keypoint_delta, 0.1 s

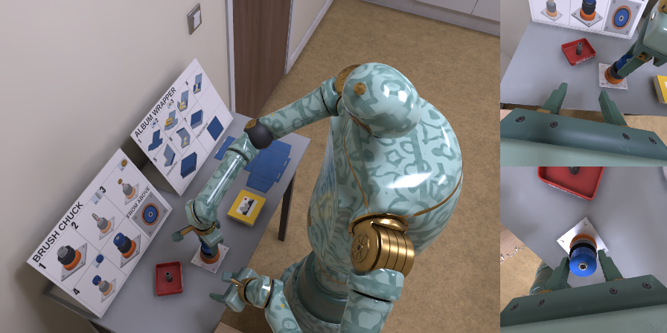R -121 1259 633, 2 100 1, -66 1 75, 52. L -74 1225 485, -62 70 36, 51 1 86, 60. Base. Camera 2137, 1 80 60, 100 -1 0

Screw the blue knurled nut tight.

R501500500473501530526500470 L500500500500500500500500500 B500500500
